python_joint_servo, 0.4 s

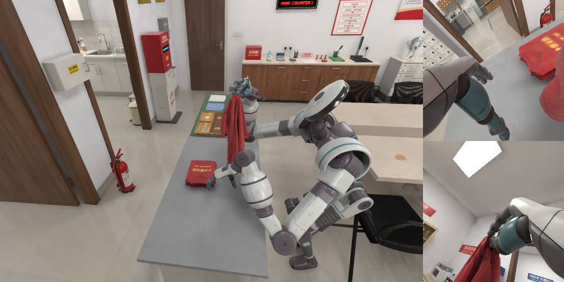R joints 87 29 -9 131 -115 43 -162, 598 -53 640, 52 84 -18, 10 15 98, 0, tips 21 54 151, 31 72 155, 5 69 154. L joints 73 25 -25 126 27 -115 38, 681 137 164, 0 0 -100, -100 0 0, 119, tips 21 14 152, 30 -130 154, 6 -130 154. Torso joints 352. Base. Camera 721 1040 1075, 1 -83 -55, -100 0 -2
right.servo_j([1.525, 0.513, -0.151, 2.283, -2.007, 0.746, -2.822])
right.gripper.move(0.000)
right.move_thumb(0.021, 0.054, 0.151)
right.move_index(0.031, 0.072, 0.155)
right.move_middle(0.005, 0.069, 0.154)
left.servo_j([1.269, 0.443, -0.441, 2.202, 0.469, -2.008, 0.672])
left.gripper.move(0.119)
left.move_thumb(0.021, 0.014, 0.152)
left.move_index(0.030, -0.130, 0.154)
left.move_middle(0.006, -0.130, 0.154)
torso.move(0.352)
base.move(0.000, 0.000, 0.000)

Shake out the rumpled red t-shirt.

right.move_thumb(0.026, 0.079, 0.138)
right.move_index(0.029, 0.049, 0.145)
right.move_middle(0.007, 0.061, 0.149)
